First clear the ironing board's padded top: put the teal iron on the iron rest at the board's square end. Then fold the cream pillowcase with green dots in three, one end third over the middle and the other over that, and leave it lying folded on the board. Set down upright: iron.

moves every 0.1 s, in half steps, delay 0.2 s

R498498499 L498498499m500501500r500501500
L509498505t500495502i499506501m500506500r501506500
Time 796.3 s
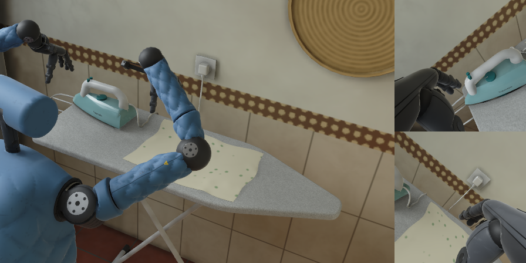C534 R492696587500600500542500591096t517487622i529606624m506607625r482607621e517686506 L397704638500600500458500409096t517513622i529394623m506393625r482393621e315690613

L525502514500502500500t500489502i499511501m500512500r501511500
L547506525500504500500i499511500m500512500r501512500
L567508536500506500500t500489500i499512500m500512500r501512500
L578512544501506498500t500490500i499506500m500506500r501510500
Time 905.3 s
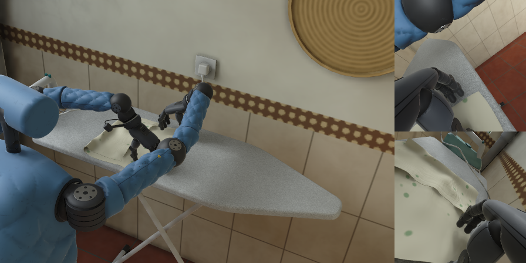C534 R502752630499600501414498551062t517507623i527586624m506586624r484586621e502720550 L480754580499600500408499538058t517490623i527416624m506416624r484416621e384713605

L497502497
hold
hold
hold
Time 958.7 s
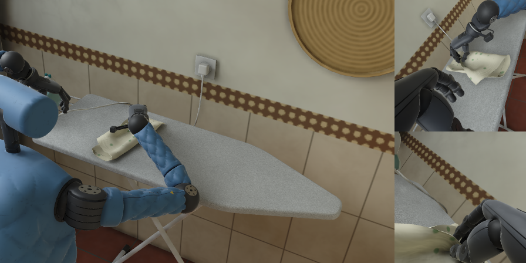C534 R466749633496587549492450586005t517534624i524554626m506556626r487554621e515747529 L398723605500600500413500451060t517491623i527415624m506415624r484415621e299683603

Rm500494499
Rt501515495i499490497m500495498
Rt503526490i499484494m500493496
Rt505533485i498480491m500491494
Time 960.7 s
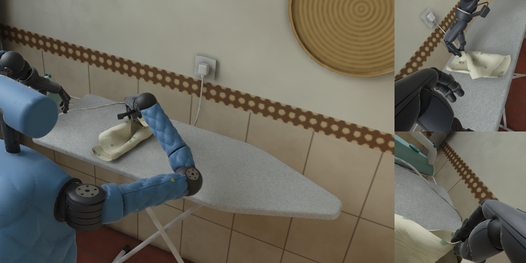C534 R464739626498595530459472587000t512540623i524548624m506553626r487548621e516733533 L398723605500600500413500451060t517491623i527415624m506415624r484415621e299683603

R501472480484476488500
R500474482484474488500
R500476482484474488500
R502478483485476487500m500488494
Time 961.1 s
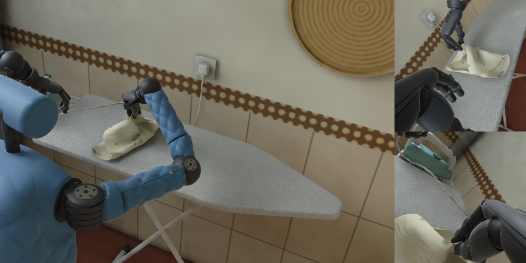C534 R465732622501598517441487580000t512540623i524548624m506553626r487548621e514725537 L398723605500600500413500451060t517491623i527415624m506415624r484415621e299683603

R504480483485476487500
R504482483484476488500
R505486485484478488500
R505488488486480488500
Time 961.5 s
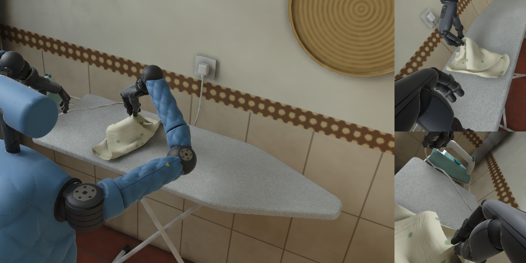C534 R466728618508599506426502567000t511540623i524548624m506553626r487548621e510719541 L398723605500600500413500451060t517491623i527415624m506415624r484415621e299683603

R502490491491486492500
hold
hold
hold
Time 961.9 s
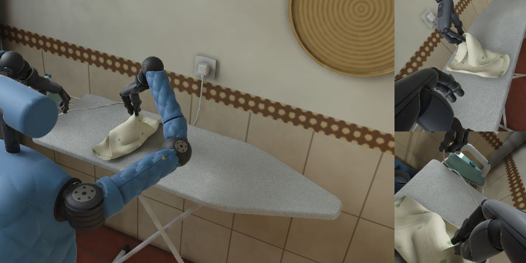C534 R467727616514599499419513557000t511540623i524547624m506553626r487548621e506715545 L398723605500600500413500451060t517491623i527415624m506415624r484415621e299683603

hold
hold
hold
hold
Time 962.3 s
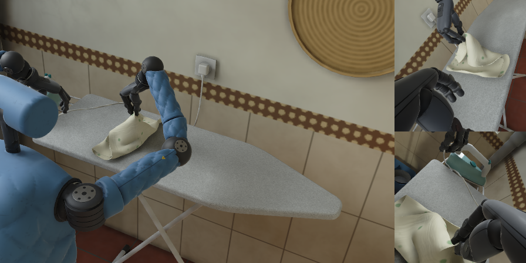C534 R467727616514599499419513557000t511540623i524547624m506553626r487548621e506715545 L398723605500600500413500451060t517491623i527415624m506415624r484415621e299683603

hold
hold
hold
hold
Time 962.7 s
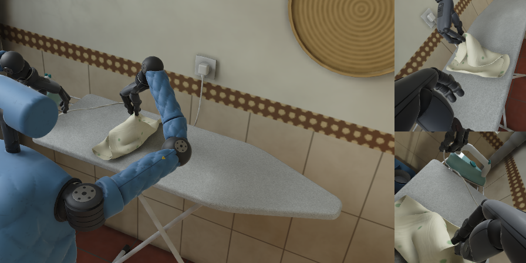C534 R467727616514599499419513557000t511540623i524547624m506553626r487548621e506715545 L398723605500600500413500451060t517491623i527415624m506415624r484415621e299683603

hold
hold
hold
hold
hold
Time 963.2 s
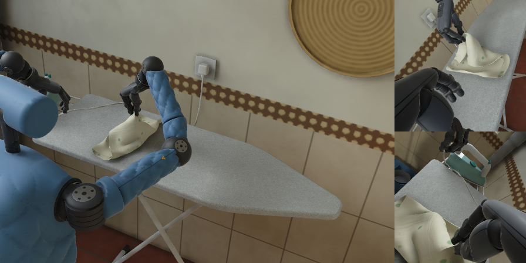C534 R467727616514599499419513557000t511540623i524547624m506553626r487548621e506715545 L398723605500600500413500451060t517491623i527415624m506415624r484415621e299683603

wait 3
R498498499501500498500
R502496504501500490500
R505494510501500480500
R505492512501500474500
R502492513501500474500e477470514
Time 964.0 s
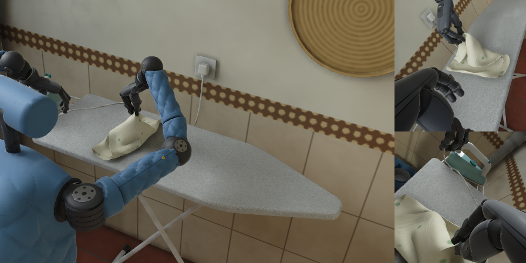C534 R467726616517599499419515557000t511540623i524547624m506553626r487548621e506714546 L398723605500600500413500451060t517491623i527415624m506415624r484415621e299683603

R504494511501500474500
R504496511501500474500
R502496513501500474500
R502496513502502476500
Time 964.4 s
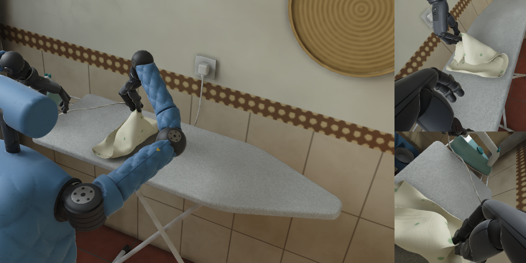C534 R469725620536593499424530557000t511541623i524547624m506553626r487548621e501708548 L398723605500600500413500451060t517491623i527415624m506415624r484415621e299684603

R504496511502502476500
R502498510501500477500
R500496506500498484500
hold
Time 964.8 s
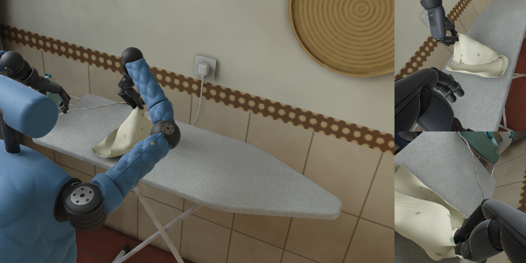C534 R470725623552585499431543558000t511541623i524548624m506554626r487548621e497704551 L398723605500600500413500451060t517491623i527415624m506415624r484415621e299683603

Rt509528487
hold
hold
hold
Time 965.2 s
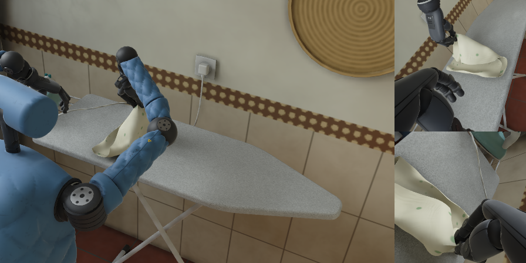C534 R471725624558581500434548558000t511541623i524548624m506554626r487548621e495703552 L398723605500600500413500451060t517491623i527415624m506415624r484415621e299684603

hold
hold
hold
hold
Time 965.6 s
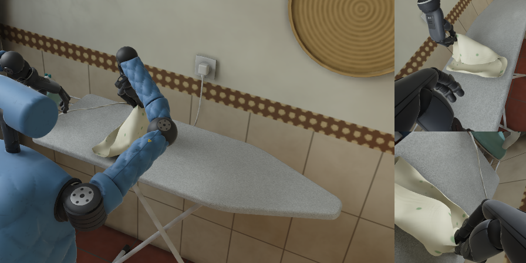C534 R471725624558581500434548558000t511541623i524547624m506554626r487548621e495703552 L398723605500600500413500451060t517491623i527415624m506415624r484415621e299684603

hold
hold
hold
hold
